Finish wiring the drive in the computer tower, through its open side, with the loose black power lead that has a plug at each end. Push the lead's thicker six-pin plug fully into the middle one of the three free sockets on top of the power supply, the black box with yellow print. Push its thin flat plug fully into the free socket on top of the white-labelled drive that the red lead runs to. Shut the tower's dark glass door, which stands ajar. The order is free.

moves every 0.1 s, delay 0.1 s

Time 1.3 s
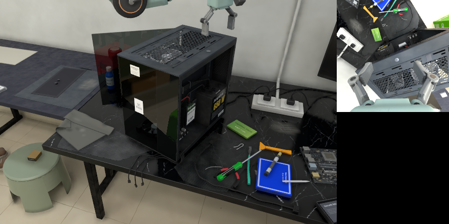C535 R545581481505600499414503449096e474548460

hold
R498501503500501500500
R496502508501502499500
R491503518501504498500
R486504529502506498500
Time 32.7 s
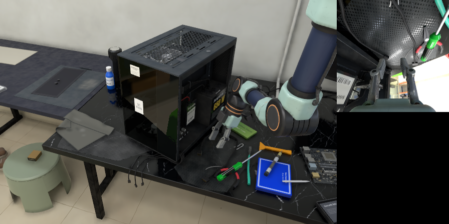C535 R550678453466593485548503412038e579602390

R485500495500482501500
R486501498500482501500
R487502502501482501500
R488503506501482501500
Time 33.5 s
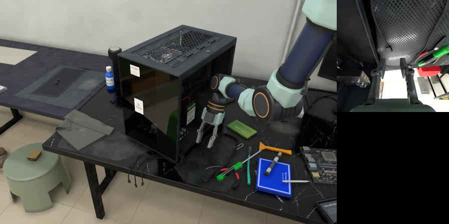C535 R539679454477593470586504449036e574599403

R497501504501494500500
hold
hold
R500500500500500500500
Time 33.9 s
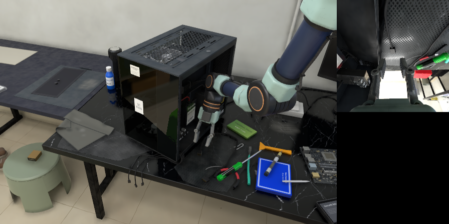C535 R537680456480593468591505458036e572598407

hold
hold
R500503501
R501507503500500499500
R502513505500501498500
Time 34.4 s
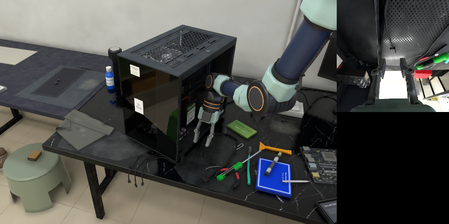C535 R537680456480593468591505458036e572598408

R503517506500501497500
R503517506
R502516505500500498500
R501514501
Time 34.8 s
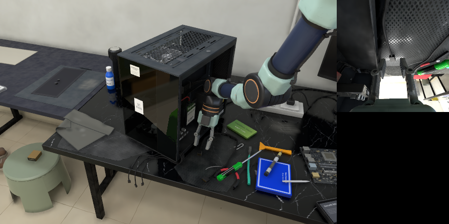C535 R538687459483593468590502457036e570595414

R499511499501500499496
R499508498
R499506498
R499503499
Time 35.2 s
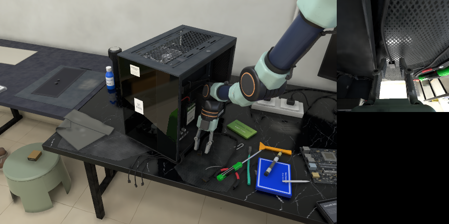C535 R538692459484593468590501457032e568593418

hold
hold
R500501499500500500490
R500501499500500500490
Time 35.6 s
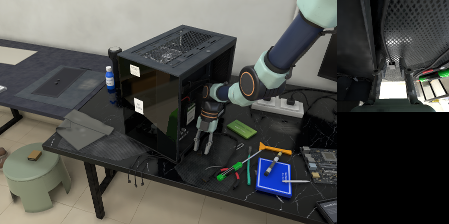C535 R538693458485594468590501457032e568593419

R500501499500500500490
R498501500500500501489
hold
hold
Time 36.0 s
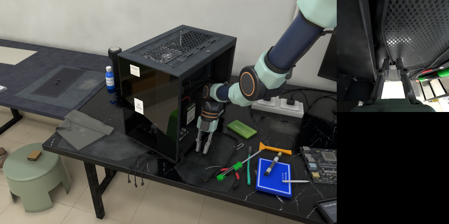C535 R539692458485593468591500458017e568593418

hold
R498501500500501501492
R499501500500501501492
R499501500501500500492
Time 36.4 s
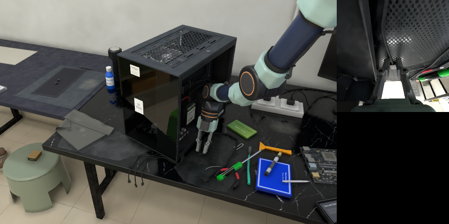C535 R538692458484593468590500457016e568593419

hold
hold
hold
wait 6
R500498499
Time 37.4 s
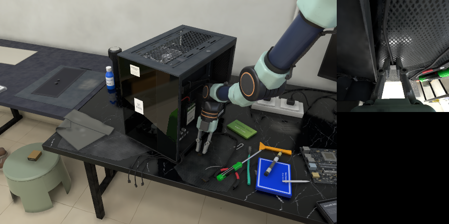C535 R538693458485594468590500457015e568593418

R501493499
R503486498501500500500
R505481497503501499500
R509477495506501496500
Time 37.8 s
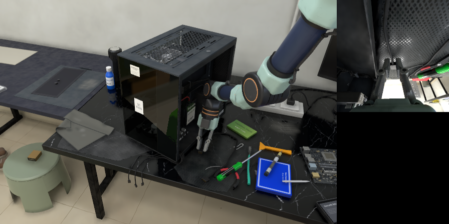C535 R539688458485594470590501457015e569595414

R511476494510501494500
R512476495513502493500
R514478494515502492500
R515478495516502491500
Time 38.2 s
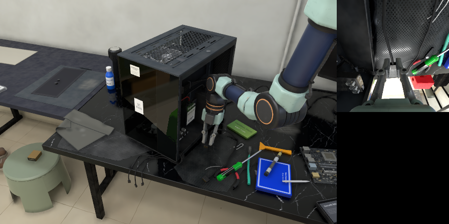C535 R544678456492599487589501455015e575600397

R514478496516502491500
R514477501516502491500
R513479506516502491500
R513479512517502490500
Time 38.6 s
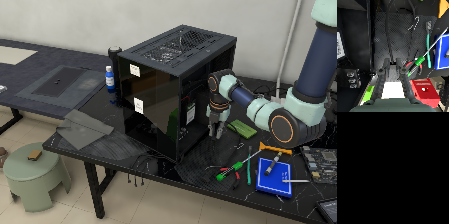C535 R550668455505599510588501452015e580602382

R513480515517502491500
R513480518517503491500
R513481518517503491500
R512480519517502491500
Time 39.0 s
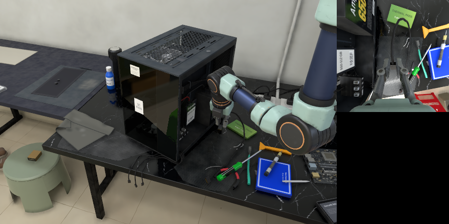C535 R556659462518592534586501449015e583602377

R513480518517502491500
R513480518517502491500
R513480518517502490500
R512482519517502490500
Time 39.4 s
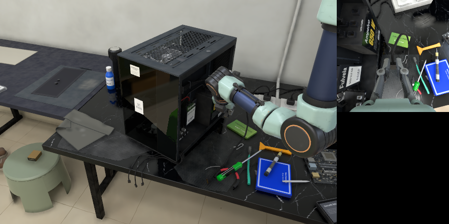C535 R561651469530579554585503447015e585601375

R512483521517502491500
R512485523517502491500
R512487524517502491500
R512489523517502491500
